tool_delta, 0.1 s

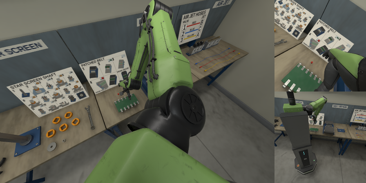R -94 580 382, -3 100 -3, -57 1 82, 96, tips 15 -25 115, 21 120 115, 4 120 116, -13 122 112. Base. Head -56 56. Camera 774, 0 83 56, 100 0 0

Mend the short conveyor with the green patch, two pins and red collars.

R501500501500500500500t500498499i500501499m500501500r500500500 B500500500
